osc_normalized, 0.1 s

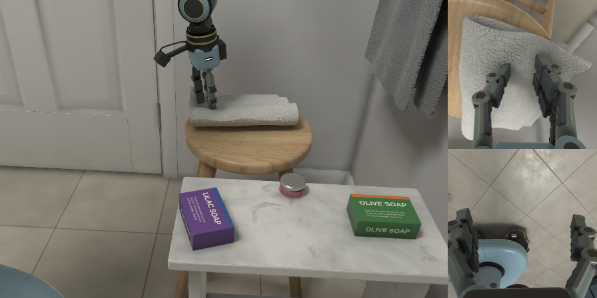R 628 -242 611, -1 0 -100, 0 -100 0, 104. L -15 685 493, 3 12 -99, -93 36 2, 30. Camera 645 97 955, -60 58 -56, 68 73 4

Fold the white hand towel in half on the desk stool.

[0.000, 0.000, 0.000, 0.000, 0.000, 0.000, -1.00, 0.002, 0.002, -0.014, 0.000, 0.000, 0.000, 0.42]
